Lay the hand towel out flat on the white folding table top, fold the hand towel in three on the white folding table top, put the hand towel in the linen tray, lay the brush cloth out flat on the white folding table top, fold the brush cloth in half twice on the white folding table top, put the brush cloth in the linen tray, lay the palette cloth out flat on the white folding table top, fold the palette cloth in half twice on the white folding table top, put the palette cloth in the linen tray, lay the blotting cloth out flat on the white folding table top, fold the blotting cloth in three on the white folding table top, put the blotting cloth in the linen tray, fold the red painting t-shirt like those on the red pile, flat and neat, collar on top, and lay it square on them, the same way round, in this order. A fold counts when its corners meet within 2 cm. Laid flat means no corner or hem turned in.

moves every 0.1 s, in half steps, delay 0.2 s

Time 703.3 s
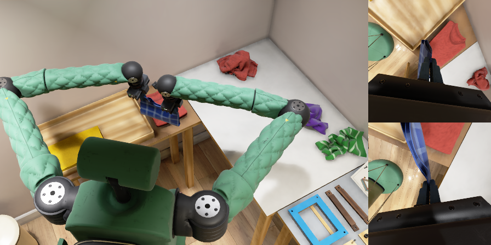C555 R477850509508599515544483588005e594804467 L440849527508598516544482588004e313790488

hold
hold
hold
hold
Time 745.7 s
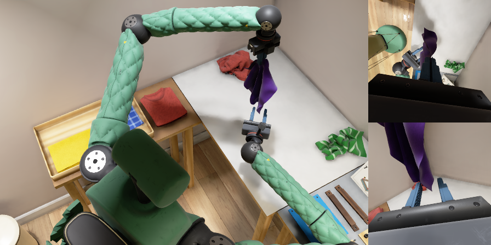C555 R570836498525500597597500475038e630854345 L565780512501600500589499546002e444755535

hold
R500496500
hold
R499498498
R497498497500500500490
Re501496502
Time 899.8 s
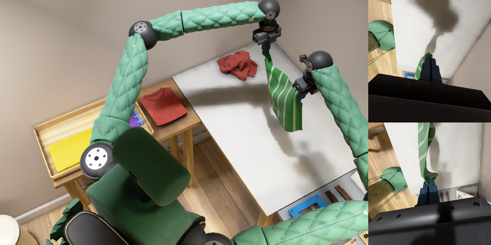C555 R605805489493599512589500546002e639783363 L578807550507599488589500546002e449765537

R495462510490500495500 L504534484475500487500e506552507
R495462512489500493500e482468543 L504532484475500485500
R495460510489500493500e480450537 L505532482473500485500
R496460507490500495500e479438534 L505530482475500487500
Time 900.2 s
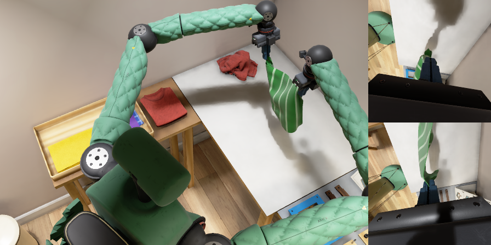C555 R605801490496600508589500546002e638780368 L579812548513597477589499546002e447771538

R495464506490500495500e476436532 L506532479475500487500
R495464506490500495500e474436531 L508532477475500487500
R496464507490500495500e471436534 L510534476473498487500
R497466511490500495500e467438537 L509532474473500487500
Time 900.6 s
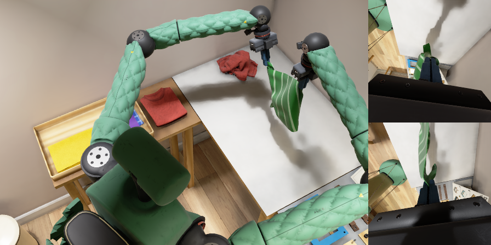C555 R604793493500600500589500546002e634766372 L581819545522589460589499547002e444781540

R498468513490500495500e463438538 L510532472475500487500
R495470512490500495500e462446541 L511534467475500487500
R495470512489500493500 L512532465475500485500
R497474511489500493500e464466546 L512532465475500487500
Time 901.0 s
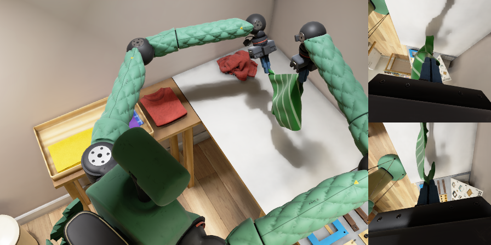C555 R604787496504600492589500546002e628751376 L583827540530577444588500547002e442792541

R497476511488500495500e458456546 L515534466475500487500
R495474512490500495500e453452545 L515534466475500487500
R495472512490500495500e451454546 L512536465475500487500
R495472512490500495500e451460546 L513534467475500487500
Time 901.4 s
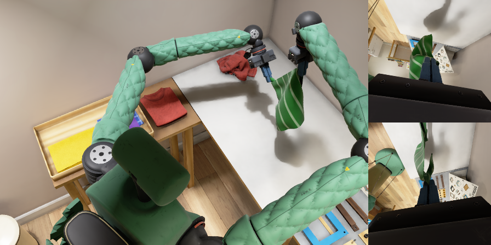C555 R603782499508598483589500546002e621740382 L585834534537562431588500547002e442805541

R498482507494500495500 L508520479485500492500
hold
hold
hold
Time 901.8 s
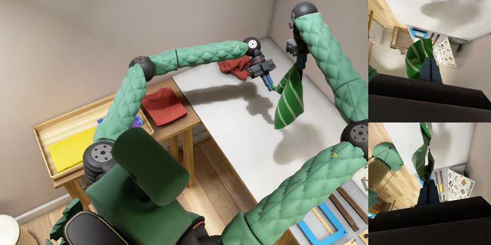C555 R602778502512597477589500546002e612730387 L588842528541547422588500547002e442816539

hold
hold
hold
L499496498500500500518
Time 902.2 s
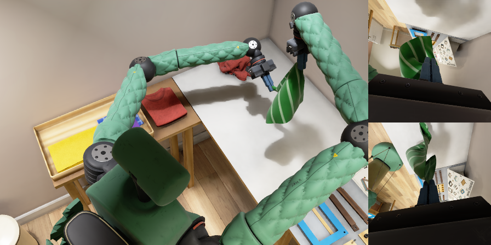C555 R602778502512597477589500546002e612730387 L588842528541547422588500547002e442816540

hold
hold
hold
L501498496500500500520
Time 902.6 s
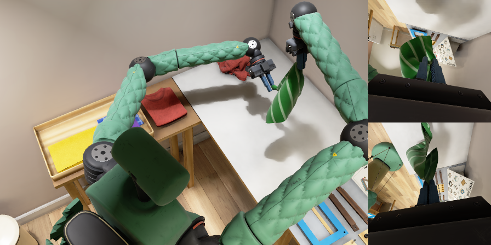C555 R602778502512597477589500546002e612730387 L588842528541547422588500547020e442816540

R499496496
hold
hold
L498494499500500500510
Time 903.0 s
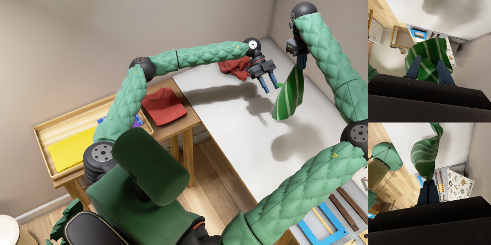C555 R602778502512597477589500546002e612730387 L588842528541547422588500547040e442816539

L494490508
L487484519
L480476531
L477470540
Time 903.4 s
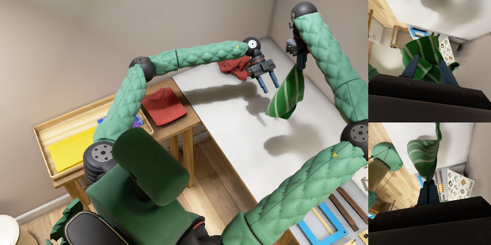C555 R602778502512597477589500546002e612730387 L587841529541547422588500547050e441816540

L475468547
L473470548e513486500
L477476540
L483480528
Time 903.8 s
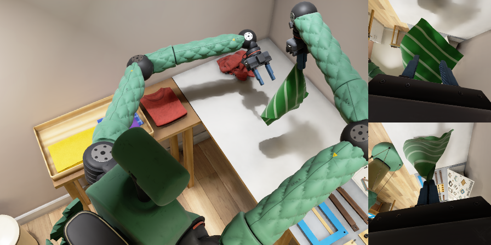C555 R602778502512597477589500546002e612730387 L583836537541547422588500547050e439814540

L491490513
hold
hold
hold
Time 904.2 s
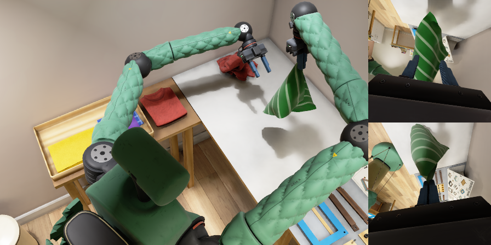C555 R602778502512597477589500546002e612730387 L579833545541547422588500547050e438811541

hold
hold
L501494496
hold
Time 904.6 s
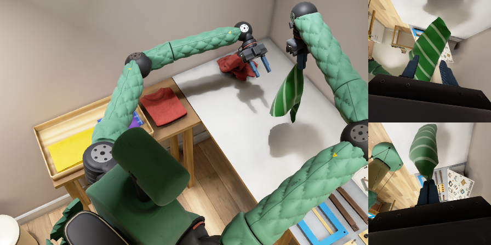C555 R602778502512597477589500546002e612730387 L579833545541547422588500547050e438811541

hold
hold
hold
hold
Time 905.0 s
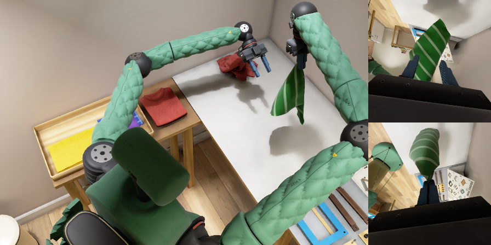C555 R602778502512597477589500546002e612730387 L579833545541547422588500547050e438811541

hold
hold
hold
hold
